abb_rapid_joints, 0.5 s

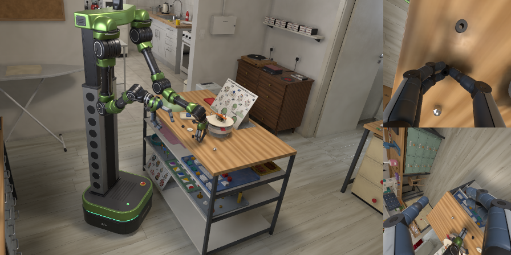R joints 27 -10 141 26 -55 154, 505 -362 327, 62 -12 -78, -78 -1 -62, 72, tips 0 -45 145, 12 44 147, -12 44 147. L joints -22 28 55 -36 -83 -86, 614 68 21, -2 -7 -100, 38 92 -7, 5, tips 0 11 145, 12 -11 146, -12 -10 146. Torso joints 719. Base. Camera 1010 -1755 1093, -22 86 -47, 95 29 9
T_ROB_R: MoveAbsJ [26.6,-10.4,140.5,26.1,-54.9,154.3], vmax, fine, tool0;
T_ROB_R: g_MoveTo 72.2;
T_ROB_R: Set_thumb [0.0,-45.0,145.1];
T_ROB_R: Set_index [11.5,44.1,146.6];
T_ROB_R: Set_middle [-11.5,44.4,146.8];
T_ROB_L: MoveAbsJ [-21.6,28.4,54.6,-36.1,-83.1,-86.2], vmax, fine, tool0;
T_ROB_L: g_MoveTo 5.0;
T_ROB_L: Set_thumb [0.0,11.3,144.6];
T_ROB_L: Set_index [11.5,-11.3,146.0];
T_ROB_L: Set_middle [-11.5,-10.3,145.9];
Set_torso [719.1];
Set_base [0.0,0.0,0.0];

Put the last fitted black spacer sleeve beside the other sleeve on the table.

T_ROB_R: g_MoveTo 72.7;
T_ROB_R: Set_thumb [0.0,-45.0,145.2];
T_ROB_R: Set_index [11.5,44.2,146.5];
T_ROB_R: Set_middle [-11.5,44.8,146.8];
T_ROB_L: g_MoveTo 12.3;
T_ROB_L: Set_thumb [0.0,15.6,144.7];
T_ROB_L: Set_index [11.5,-15.4,146.1];
T_ROB_L: Set_middle [-11.5,-14.3,146.2];
Set_base [-0.1,-0.1,0.0];
